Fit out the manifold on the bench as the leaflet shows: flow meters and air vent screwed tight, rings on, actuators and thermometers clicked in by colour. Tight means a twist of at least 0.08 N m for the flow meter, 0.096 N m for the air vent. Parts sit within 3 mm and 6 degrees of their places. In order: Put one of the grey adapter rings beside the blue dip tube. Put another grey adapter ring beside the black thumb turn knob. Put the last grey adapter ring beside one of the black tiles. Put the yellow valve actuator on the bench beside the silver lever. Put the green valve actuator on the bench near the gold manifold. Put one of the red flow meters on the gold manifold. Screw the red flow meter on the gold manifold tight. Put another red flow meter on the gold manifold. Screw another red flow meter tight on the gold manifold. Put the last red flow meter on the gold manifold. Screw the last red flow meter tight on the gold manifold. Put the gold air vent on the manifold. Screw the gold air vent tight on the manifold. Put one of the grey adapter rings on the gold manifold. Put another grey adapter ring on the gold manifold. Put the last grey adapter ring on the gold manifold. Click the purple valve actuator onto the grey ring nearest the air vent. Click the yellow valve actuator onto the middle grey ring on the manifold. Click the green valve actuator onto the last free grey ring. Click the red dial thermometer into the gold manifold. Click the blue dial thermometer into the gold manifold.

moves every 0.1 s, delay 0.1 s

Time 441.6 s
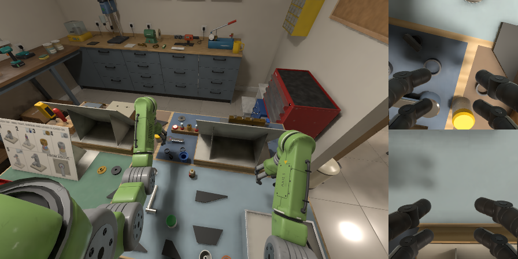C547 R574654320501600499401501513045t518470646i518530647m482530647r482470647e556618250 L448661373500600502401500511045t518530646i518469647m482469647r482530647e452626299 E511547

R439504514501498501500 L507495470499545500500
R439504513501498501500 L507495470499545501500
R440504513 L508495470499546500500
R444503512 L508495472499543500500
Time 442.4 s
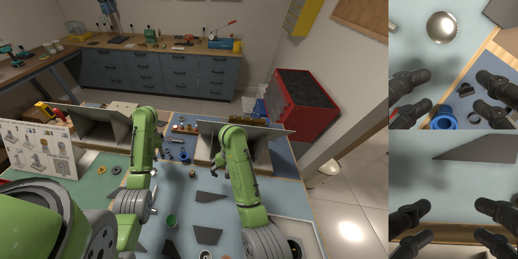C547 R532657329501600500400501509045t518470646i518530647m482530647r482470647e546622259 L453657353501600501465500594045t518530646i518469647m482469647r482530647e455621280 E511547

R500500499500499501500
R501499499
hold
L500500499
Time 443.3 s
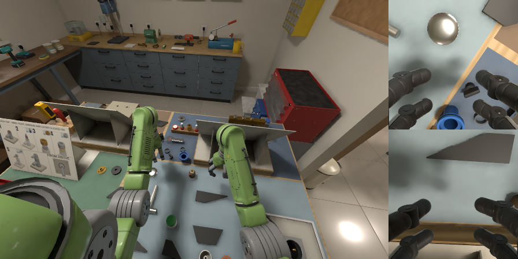C547 R531657329500600500400500509045t518470646i518530647m482530647r482470647e546622259 L453657353501600500466500594045t518530646i518469647m482469647r482530647e454617279 E511547

hold
hold
B498501502
B489505509
B476511519
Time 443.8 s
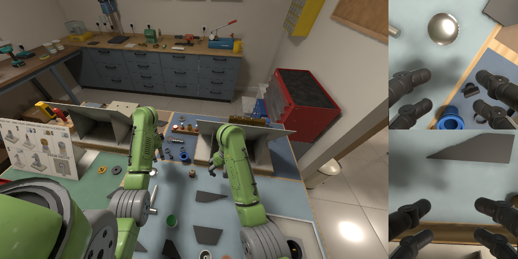C547 R531657329500600500400500509045t518470646i518530647m482530647r482470647e545622257 L453657353500600500466500594045t518530646i518469647m482469647r482530647e453617278 E511547

B463516529
B452520537
B444523543
L498499497 B440525547
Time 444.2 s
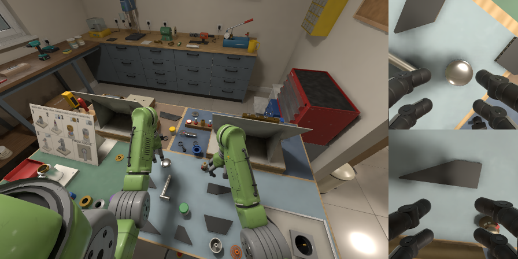C547 R531657328500600500400500509045t518470646i518530647m482530647r482470647e546622257 L453657352501600500466500594045t518530646i518469647m482469647r482530647e454617277 E511547

B440525547
B443524545
B449521540
L503500501500500501500 B457518534
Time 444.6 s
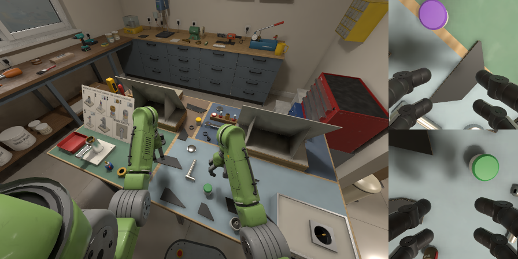C547 R532657330501600500400501509045t518470646i518530647m482530647r482470647e548622260 L454657354501600500466500594045t518530646i518469647m482469647r482530647e456617280 E511547

B468513526
L502499500 B481508515
hold
hold
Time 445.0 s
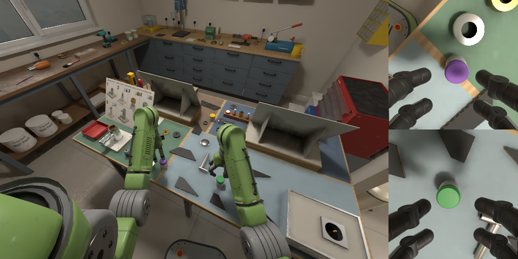C547 R533657330501600500400501509045t518470646i518530647m482530647r482470647e548622261 L454657354501600501466500594045t518530646i518469647m482469647r482530647e456617281 E511547

R503502504
hold
hold
hold
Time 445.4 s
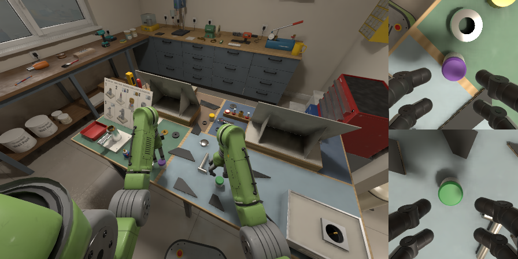C547 R531657329500600500400500509045t518470646i518530647m482530647r482470647e546622258 L453657353500600500466500594045t518530646i518469647m482469647r482530647e454617278 E511547

hold
hold
hold
hold
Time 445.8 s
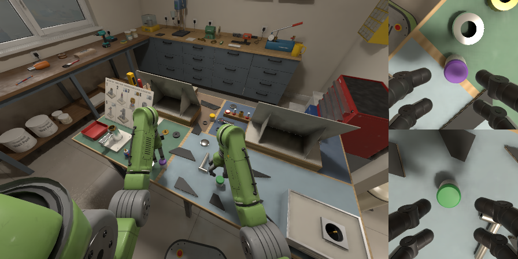C547 R532657330500600500400500509045t518470646i518530647m482530647r482470647e547622259 L453657353500600500466500594045t518530646i518469647m482469647r482530647e455617280 E511547

R502511499 L502510501
R503522498e502514496 L503522501e500507500
R504534498 L504534502
R505539498 L505538503
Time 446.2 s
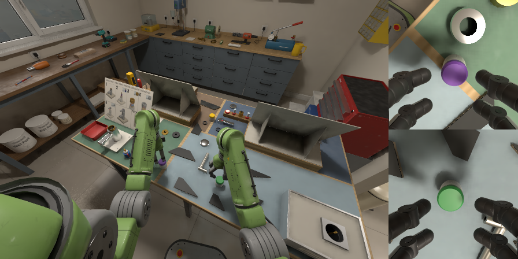C547 R533665329500600500400500508045t518470646i518530647m482530647r482470647e547627258 L454665354500600499466501594045t518530646i518469647m482469647r482530647e455620279 E511547

R504537499e503518493 L504536502
R503530499501500501500 L503530501
R501521499 L501521499
R500513498e501504498 L501513498e500512499
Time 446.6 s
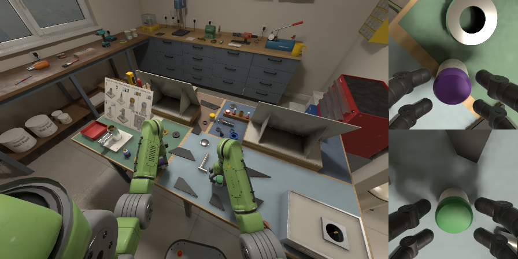C547 R534678329500600500400500509045t518470646i518530647m482530647r482470647e548633255 L455678355500600499466501594045t518530646i518469647m482469647r482530647e455626278 E511547

R500506498e500499499 L500506498e500509500
Re499501501
hold
hold
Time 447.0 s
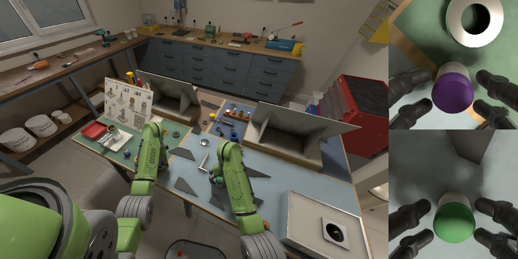C547 R534679329500600500400500509045t518470646i518530647m482530647r482470647e548633255 L455679355500600500466500594045t518530646i518469647m482469647r482530647e455628278 E511547

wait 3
R500499498 L500498498
hold
R500500498
hold
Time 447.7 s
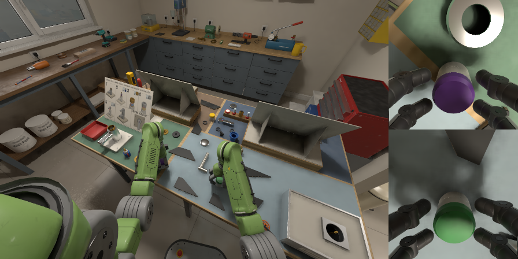C547 R534679329500600500400500509045t518470646i518530647m482530647r482470647e548633255 L455679355500600500466500594045t518530646i518469647m482469647r482530647e455628278 E511547

hold
Rt500505500i500494500m500494500r500506500 Lt500496501i500506500m500506500r500494500
Rt500511500i500489500m500489500r500511500 Lt500490501i500512500m500511500r500489500
R500499499t500508498i500487497m500487497r500513497 Lt500497500i500507499m500507499r500493499
Rt500501500i500498500m500498500r500502500 Lt500484495i500523492m500523492r500476492
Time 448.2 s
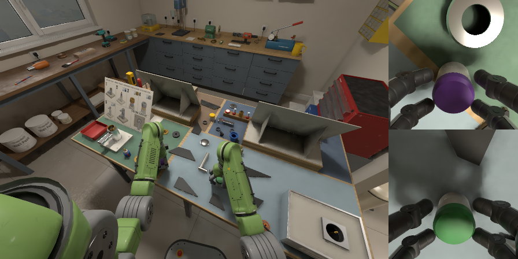C547 R534679329500600500400500509031t518477646i518524647m482524647r482476647e548633254 L455679355500600500466500594033t518524647i518476647m482476647r482524647e455628278 E511547

Rt500499500i500499500m500499500r500501500 Lt500496500i500503500m500503500r500497500
Rt500513497i500483494m500482494r500518494 Lt500489497i500514496m500513496r500486496
Rt500526489i500464482m500464482r500536482 Lt500479491i500531486m500529487r500470485
Rt500534482i500454470m500454470r500547470 Lt500470484i500544473m500542474r500458474
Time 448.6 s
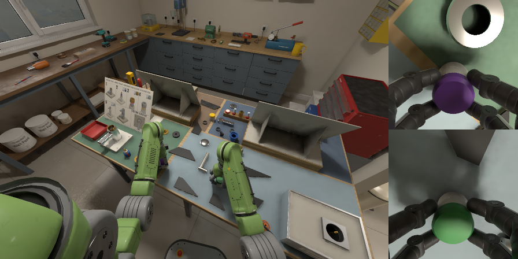C547 R534679329500600500400500509024t519480646i518520646m482519646r482480646e548633254 L455679355500600500466500594025t518520646i518480646m482481646r482519646e455628278 E511547

R500492499t500530485i500459475m500460476r500542475 L500492499t500475488i500537479m500535480r500464480
R500480498t499526487i500463479m500465480r500537479 L501480498t499479490i500532483m500530484r500469484
R502469492t498523489i500466482m500468483r500534482 L504468493t499481492i500529486m500527487r500472486
R505463481t498520491i500468484m500470485r500531484 L510462483t499483493i500527487m500525488r500474488
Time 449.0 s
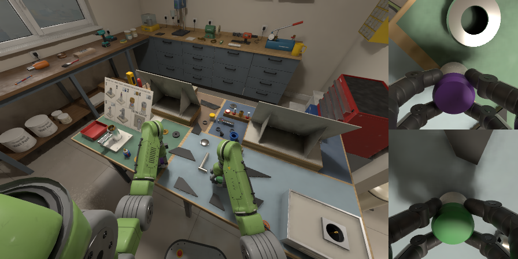C547 R533674328500600500400500509021t520482645i518519645m482517645r482482645e548630254 L456674354500600500466500594021t519519645i518482646m482483645r482518645e455625277 E511547

R509467468t498519492i500470486m500472487r500529486e505478475 L517466471t499484493i500526488m500524489r500475488e502491493
R512480457t498518492i500471487m500473487r500528487 L524480461i500525488m500523489r500476489
R514493450i500472487m500474488r500527487 L528492455t499485494i500524489m500522490
R514500448t499517493i500473488m500475489r500526488 L529500452r500477490
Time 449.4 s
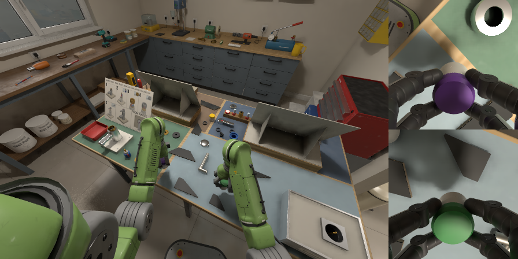C547 R537665315499600501400499509022t520481645i518519646m482517645r482482645e551627239 L463665342500600501465499594022t519519645i518481646m482483645r482518645e457626266 E511547

R513501453m500476489r500525489 L529500454r500476489
R511502460i501474488 L529502454
R508502472 L528502455
R504501485 L528502454m501521490r501477490
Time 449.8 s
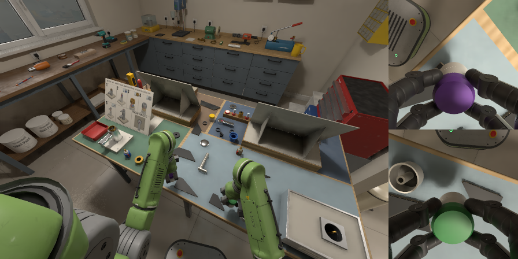C547 R542665298499600501400499509022t520481645i518519646m482517645r482482645e553627224 L475665324500600501465499594022t519519645i518481646m482483645r482518645e455628252 E511547

Rt498516493i501474489m501477490r501524489 L526501456
L523501462
L516501473
Ri501475489m501477490r501524490 L508501486
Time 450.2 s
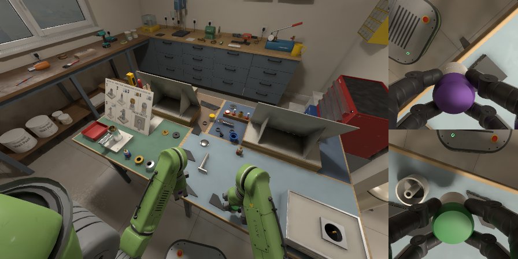C547 R543665296500600500400499509022t519481645i518519646m482517645r482482645e554626223 L485665308500600501466499594022t519519645i518481646m482483645r482518645e451629244 E511547

Ri501474488m501477490r501524489
Ri501474488m501477490r501524489 L500500499499500500500
Ri501474488m501477490r501524489
hold
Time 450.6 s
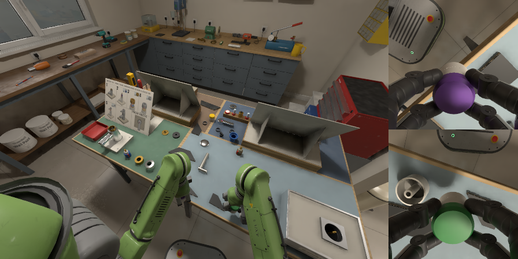C547 R543665296500600500400500509022t519481645i518519646m482517645r482482645e554626223 L486665306500600500465500594022t519519645i518481646m482483645r482518645e451628243 E511547

R500498499 L500498499
R500492500t498517493i501474488m501477490r501524489e500492501 L500492499e500492500
R500483500i501474488m501477490r501524489e500483501 L500483499e500484500
R500476499i501474488m501477490r501524489e500476501 L500475500e500477501
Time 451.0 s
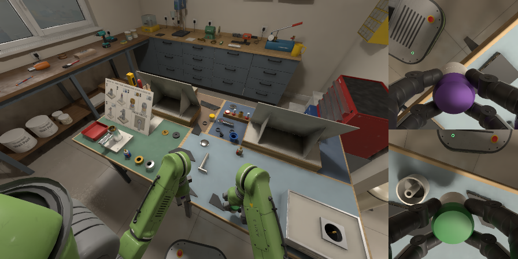C547 R543665296500600500400500509022t519481645i518519646m482517645r482482645e553624223 L486665306500600500465500594022t519519645i518481646m482483645r482518645e451627243 E511547

R500472499i501474488m501477490r501524489e500474501 L500472500i501524489m501521490r501477490e501473501
R499473499t499517493i501474488m501477490r501524489e500474501 L500473499i501524489m501521490r501477490e500474500
R499475499i501474488m501477490r501524489e500476501 L500475499i501524489m501521491r501477490e500476500
R500478499i501474488m502477490r502524489e500478500 L500477499i501524489m501521491r501477490e500478500
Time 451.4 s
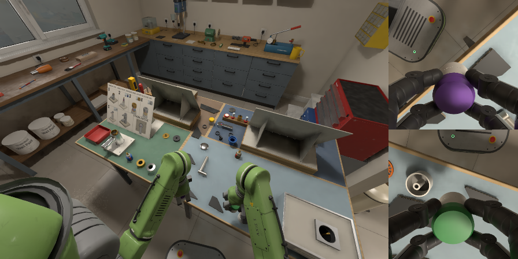C547 R543664296500600500400500509022t519481645i518519646m482517645r482482645e554624223 L486664306500600500465500594022t519519645i518481646m482483645r482518645e451626243 E511547

R500478500i502474488m502477490r502524489e500478501 L500478500i501524489m501521491r501477490e500478500
R500483500i502474488m502477490r502524489e500481500 L500483500i501524489m501521490r501477490e500481500
R500489499i502474488m502478490r502524489e501487499 L500490500i502524489m502521490r502477490e499488499
Ri502475488m502478490r502524489 Li502524489m502521491r502477490e500496500
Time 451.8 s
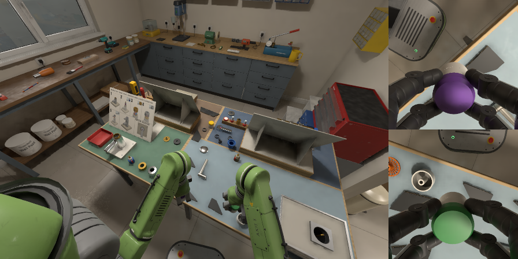C547 R543665296500600500400500509022t519481645i518519646m482517645r482482645e554625223 L486664306500600500465500594022t519519645i518481646m482483645r482518645e451627243 E511547

R500499499i502475488m502478490r502524489e500499500 Li502524489m502521491r502477490e499499499
Ri502474488m502478490r502524489e500499501 Li502524489m502521491r502477490
Ri502474488m502477490r502524489 Li502524489m502521491r502477490
Ri502474488m502477490r502524489 Li502524489m502521491r502477490
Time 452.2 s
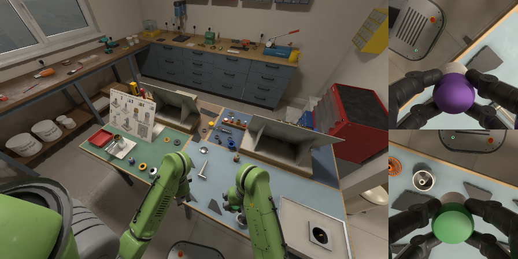C547 R543665296500600500400500509022t519481645i518519646m482517645r482482645e554625223 L486665306500600500465500594022t519519645i518481646m482483645r482518645e451628243 E511547

Ri502474488m502477490r502524489 Li502524489m502521491r502477490 B499502504
Rt498517493i502474488m502477490r502524489 L500499499i502524489m502521491r502477490 B499506513
Ri502474488m502477490r502524489 Li502524489m502521491r502477490 B498512525
Ri502474489m502477491r502524490 Li502524489m502521491r502477490 B496517537
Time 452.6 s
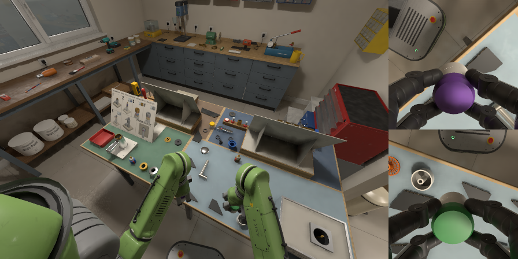C547 R542665296499600500400499509022t519481645i518519646m482517645r482482645e551625224 L486665306500600500465500594022t519519645i518481646m482483645r482518645e448628243 E511547

Ri502474489m502477491r502524490 Li502524489m502521491r502477490 B494523548
Ri502474488m502477490r502524490 Li502524489m502521491r502477490 B493527558
Ri502475489m502478490r502523490 Li502524489m502521491r502477490 B493531566
Rt498516493i502475489m502478490r502523490 Lt498485494i502524489m502521491r502477490 B492534573
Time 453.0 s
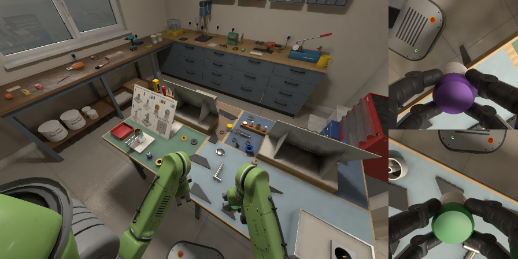C547 R542665296499600500400499509023t519481645i518519646m482517646r482482646e551625224 L486665306500600500465500594022t519519645i518481646m482483645r482518645e448628242 E511547

Ri502475489m502479490r502522490 Li502524489m502521491r502477490 B491536578
Ri502476490m502479491r502522491 Li502524489m502521491r502477490 B490537582
Ri502475489m502478490r502523490 Li502524488m502521490r502477490 B489538583
Rt499517493i502474488m502477490r502524490 Li502524488m502521490r502477490 B490538582
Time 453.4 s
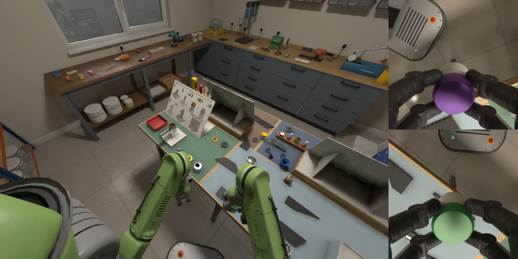C547 R543665295500600500400500509023t519481645i518519646m482517645r482482646e551625224 L486665306500600500465500594022t519519645i518482646m482483645r482518645e448627241 E511547

Ri502474488m502477490r502524490 Li502524488m502522490r502477490 B490537579
Ri502474488m502477490r502524490 Li502525488m502522490r502476489 B491534574
Ri502474488m502478490r502524490 Lt499484494i502526488m502523490r502476489 B492532568
Ri502475489m503478490r502523490 Li502526488m502523490r502475489 B493528560
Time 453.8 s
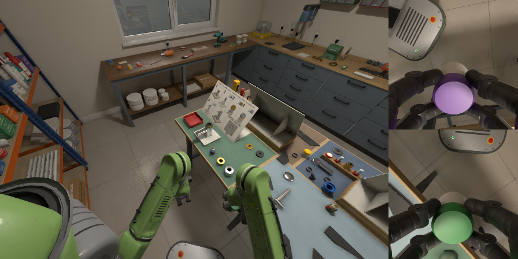C547 R543665296500600500400500509023t519481645i518519646m482517645r482482646e553625224 L487665306500600500466500594022t519519645i518482645m482483645r482518645e449628242 E511547

Ri503475489m503478491r503523490 Li502526488m502523490r502475489 B494523551
Ri503475489m503478491r503523490 Li502526488m502523490r502476489 B496518540
Ri503475489m503478491r503523490 Li502525488m502523490r502476489 B498513528
Ri503475489m503478491r503523490 Li502525488m502522490r502476489 B499508516
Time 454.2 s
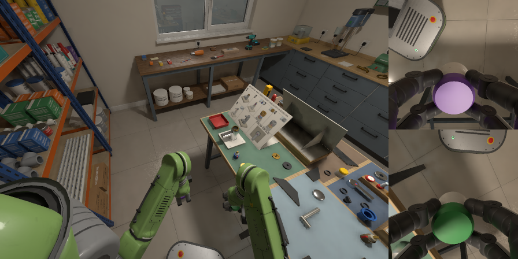C547 R543665296500600500400500509023t519481645i518519646m482517646r482482646e554625223 L487665306500600500466500594022t519519646i518482645m482483645r482518645e451628243 E511547

Ri503475489m503478491r503523490 Li502525488m502522490r502476489
Ri503475489m503478491r503523490 Li502525488m503522490r503476489
Ri503475489m503478491r503523490 Li503525488m503522490r503476489
Ri503475489m503478491r503523490 Li503525488m503522490r503476489
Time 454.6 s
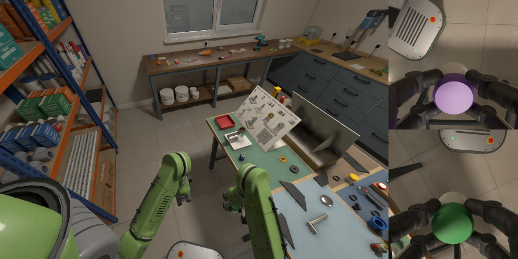C547 R543665296500600500400500509023t519481645i518519646m482517646r482482646e554625223 L486665306500600500466500594022t519519646i518482645m482483645r482518645e451628243 E511547

Ri503475489m503478491r503523490 Li503525488m503522490r503476489
Ri503475489m503479491r503523490 Li503525488m503522490r503476489
Ri503475489m503479491r503523490 Li503525488m503522490r503476489
Ri503475489m503479491r503523490 Li503525488m503522490r503476489
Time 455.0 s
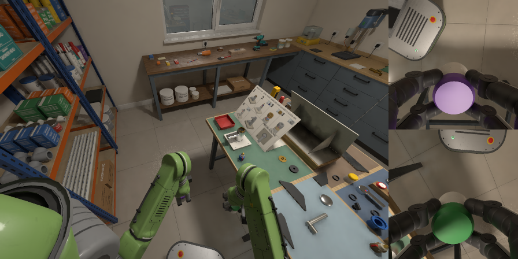C547 R543665296500600500400500509023t519481645i518519646m482517646r482482646e554625223 L486665306500600500465500594022t519519646i518482645m482483645r482518645e451628243 E511547

Ri503475489m503478491r503523490 Li503525488m503522490r503476489
Ri503475489m503478491r503523490 Li503525488m503522490r503476489
Ri503475489m503478491r503523490 Li503525488m503522490r503476489
Ri503475489m503478491r503523490 Li503525488m503522490r503476489 B502501500
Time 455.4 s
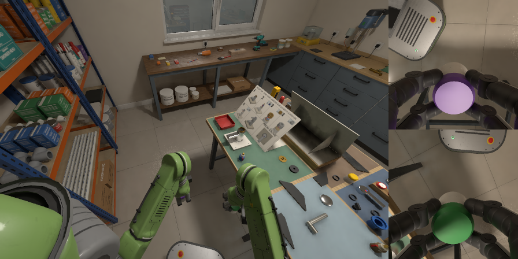C547 R543665296500600500400500509023t519481645i518519646m482517646r482482646e553625223 L486665306500600500465500594022t519519646i518482645m482483645r482518645e450628243 E511547

Ri503475489m503479491r503523490 Li503525488m503522490r503476489 B505504499
Ri503475489m503479491r503523490 Li503525488m503522490r503476489 B508507497
Ri503475489m503479491r503523490 Li503525488m503522490r503476489 B512510496
Ri503475489m503478491r503523490 Li503525488m503522490r503476489 B516513495
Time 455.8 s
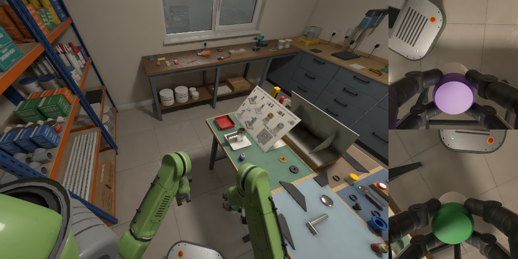C547 R543665296499600500400499509023t519481645i518519646m482517646r482482646e553625225 L486665307500600500465500594022t519519646i518482645m482483645r482518645e449628245 E511547

Ri503475489m503478491r503523490 Li503525488m503522490r503476489 B520516495
Rt498517493i503475489m503478491r503523490 Li503525488m503522490r503476489 B523519493
Ri503475489m503479491r503523490 Li503525488m503522490r503476489 B527521492
Ri503475489m503479491r503523490 Li503525488m503522490r503476489 B530524491
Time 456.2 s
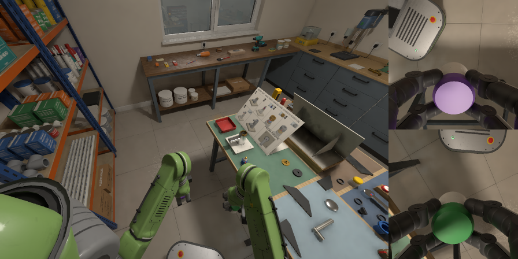C547 R543665296500600500400499509023t519481645i518519646m482517646r482482646e552625225 L486665307500600500465500594022t519519646i518482645m482483645r482518645e449628246 E511547

Ri503475489m504478491r504522490 Li503525488m503522490r503476489 B534526491
Ri503475489m504478490r504523490 Li503525488m503522490r503476489 B537529490
Ri503475489m504478490r504523490 Li503525488m503522490r503476489 B540532488
Ri504475489m504478491r504523491 Li503525488m503522490r503476489 B542534487
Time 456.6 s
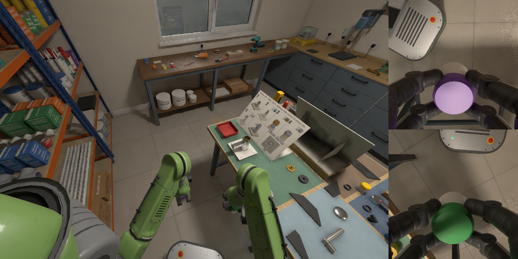C547 R543665296500600500400499509023t519481645i518519646m482517646r482482646e552625226 L486665307500600500465500594022t519519646i518482645m482483645r482518645e449628247 E511547

Ri504475489m504478491r504523491 Li503525488m503522490r503476489 B545536487
Ri504475489m504478491r504523490 Li503525488m503522490r503476489 B548538487
Ri504475489m504478491r504523490 Li503525488m503522490r503476489 B551540486
Ri504475489m504479491r504522490 Li503525488m503522490r503476489 B553541485
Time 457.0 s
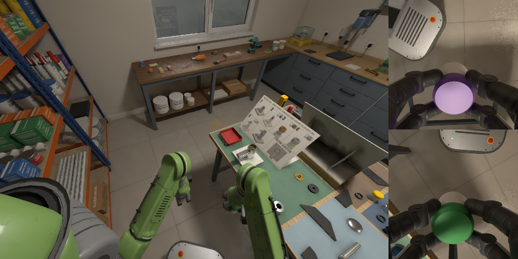C547 R543665296500600500400500509023t519481645i518519646m482517646r482482646e552625226 L486665307500600500466500594022t519519646i518482645m482483645r482518645e449628247 E511547

Rt498516493i504476489m504479491r504522490 Li503525488m503522490r503476489 B555543484
Ri504476489m504479491r504522490 Li503525488m503522490r503476489 B556544483
Ri504475489m504479491r504522491 Li503525488m503522490r503476489 B558546483
Rt498517493i504475489m504478490r504523490 Li503525488m503522490r503476489 B559546483
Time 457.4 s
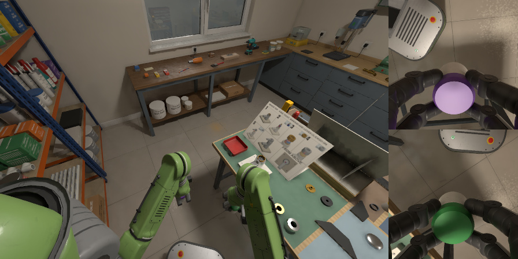C547 R543665296500600500400500509023t519480645i518519646m482518646r482482646e552625226 L486665306500600500465500594022t519519646i518482645m482483645r482518645e449628247 E511547

Ri504474488m504478490r504523490 Li503525488m503522490r503476489 B561548483
Ri504474488m504478490r504523490 Li503525488m503522490r503476489 B562548482
Ri504474488m504478490r504523490 Li503525488m503522490r503476489 B562549482
Ri504475488m504478490r504523490 Li503525488m503522490r503476489 B562549482
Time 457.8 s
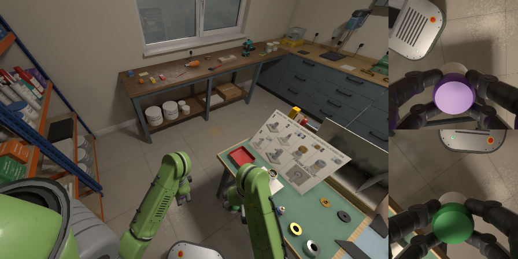C547 R543665296500600500400500509023t519480645i518519646m482518646r482482646e552625226 L486665306500600500465500594022t519519646i518482645m482483645r482518645e449628247 E511547

Ri504475489m504478490r504523490 Li503525488m503522490r503476489 B563549482
Ri504475489m504478490r504523490 Li503525488m503522490r503476489 B563549482
Ri504475489m504478490r504523490 Li503525488m503522490r503476489 B562548482
Ri504475489m504478490r504523490 Li503525488m503522490r503476489 B562548482
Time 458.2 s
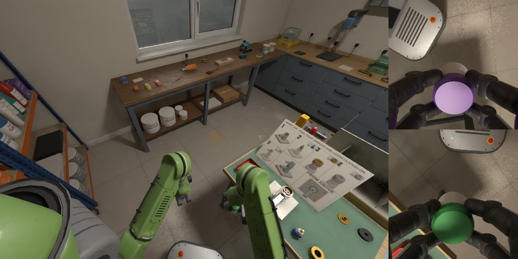C547 R543665296500600500400500509023t519480645i518519646m482518646r482482646e552625226 L486665306500600500466500594022t519519646i518482645m482483645r482518645e449628247 E511547

Ri504475489m504478490r504523490 Li503525488m503522490r503476489 B561548482
Ri504475489m504478490r504523490 Li503525488m503522490r503476489 B561548483
Ri504475489m504478490r504523490 Li503525488m504522490r504476489 B559546483
Ri504475489m504478490r504523490 Li503525488m504522490r504476489 B557545484
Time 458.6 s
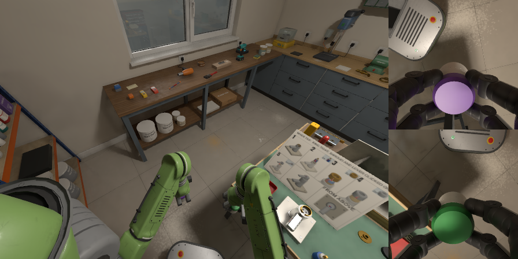C547 R543665296500600500400500509023t519480645i518519646m482518646r482482646e552625226 L486665306500600500465500594022t519519646i518482645m482483645r482518645e449628247 E511547

Ri504475488m504478490r504523490 Li504525488m504522490r504476489 B555544484
Ri504475488m504478490r504523490 Li504525488m504522490r504476489 B554543484
Ri504475489m504478490r504523490 Li504525488m504522490r504476489 B552541485
Ri504475489m504478490r504523490 Li504525488m504522490r504476489 B550539486
